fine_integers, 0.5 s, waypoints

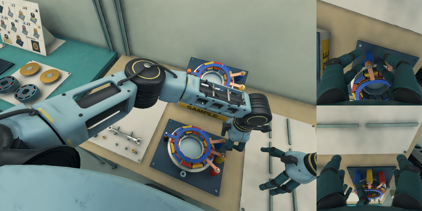R 351 -291 987, 0 26 -97, -100 1 0, 112, tips 19 -66 132, 19 66 131, -19 66 131, -19 -66 131. L 415 -154 976, 2 -8 -100, -96 -26 0, 32, tips 18 24 131, 19 -24 131, -19 -24 131, -19 25 131. Base. Camera 119 24 1532, 51 21 -83, 38 -93 0
35104,-29059,98686,-20724,20943,2717,11170,1890,-6638,13152,1857,6568,13144,-1857,6571,13143,-1857,-6595,13109,41490,-15449,97570,24553,-18750,1003,3163,1845,2368,13138,1857,-2416,13120,-1857,-2397,13122,-1857,2463,13146,0,0,0

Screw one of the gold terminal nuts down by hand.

35101,-29079,98685,-20726,20945,2713,11170,1897,-6632,13156,1857,6559,13151,-1857,6561,13150,-1857,-6655,13116,42399,-14962,97346,29015,-11133,1182,3152,1845,2369,13135,1857,-2445,13113,-1857,-2387,13127,-1857,2454,13152,19,13,1
